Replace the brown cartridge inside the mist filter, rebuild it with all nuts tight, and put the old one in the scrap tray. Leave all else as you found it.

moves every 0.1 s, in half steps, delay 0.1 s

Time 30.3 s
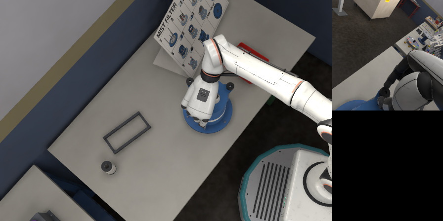C571 R506812347499600500460500408012t523543676i522588678m509564589r486561579l469559572e591733312

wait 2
R502498499t499507498i500493498
Rt500502500i500498500
Rt500499500i500501500
Rt500499500i500501500
Rt500498500i500502500
Rt500498500i500502500
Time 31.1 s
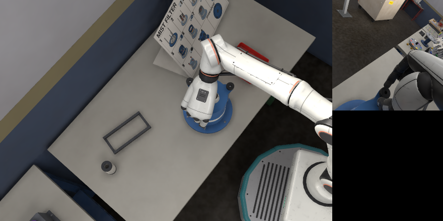C571 R506812347500600500461500408017t522539676i522591678m509564589r486561579l469559572e591733313

Rt500498500i500502500
Ri500503500m500499502r500499502l500499502
Rm500500503
Rm500498510r500497508l501497507
Ri499501500m500499506r500498506l501498504
Rt499500500m499499510r500496506l501498508
Rm499500508r500497505
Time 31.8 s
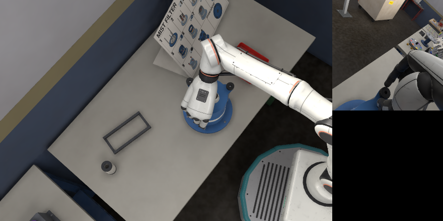C571 R506812347500600500461500408018t522539676i522594678m509562597r486558587l469556578e591733313

Rr500498504l501499505
Rr500500503
Rm500500502r500501502l500500502
Rr500501502
Rr500501502
hold
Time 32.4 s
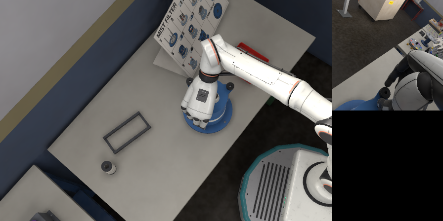C571 R506812347500600500461500408018t521538676i521595678m509561605r486557593l470556585e591733313

Rr500501501
R502498501500502500500
R502498501500516500500
R502498499500530500500
R502498499501538502500
R502498499501540502500
